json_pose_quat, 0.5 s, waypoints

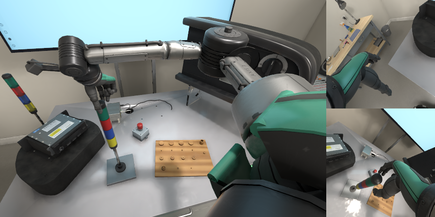R 507 -174 1188, -1 0 -100, 79 -61 0, 51, tips 15 13 124, 23 79 125, 7 79 125, -10 40 65, -21 39 59. L 449 280 1018, -1 0 -100, -82 -57 1, 96, tips 15 12 123, 21 -106 124, 4 -106 125, -13 -107 122, -28 -104 102. Base. Head -42 38. Camera 67 -58 1487, 58 -53 -62, -67 -74 0
{"right": {"position": [0.507, -0.174, 1.188], "rotation": [0.001, -0.897, -0.441, 0.003], "gripper": 0.051, "thumb": [0.015, 0.013, 0.124], "index": [0.023, 0.079, 0.125], "middle": [0.007, 0.079, 0.125], "ring": [-0.010, 0.040, 0.065], "little": [-0.021, 0.039, 0.059]}, "left": {"position": [0.449, 0.280, 1.018], "rotation": [0.002, 0.887, -0.463, -0.006], "gripper": 0.096, "thumb": [0.015, 0.012, 0.123], "index": [0.021, -0.106, 0.124], "middle": [0.004, -0.106, 0.125], "ring": [-0.013, -0.107, 0.122], "little": [-0.028, -0.104, 0.102]}, "base": [0.000, 0.000, 0.000], "head": [-0.732, 0.661]}

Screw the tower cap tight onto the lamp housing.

{"right": {"position": [0.510, -0.172, 1.188], "rotation": [0.005, -0.749, -0.663, 0.006], "middle": [0.007, 0.080, 0.126], "ring": [-0.010, 0.040, 0.066]}}
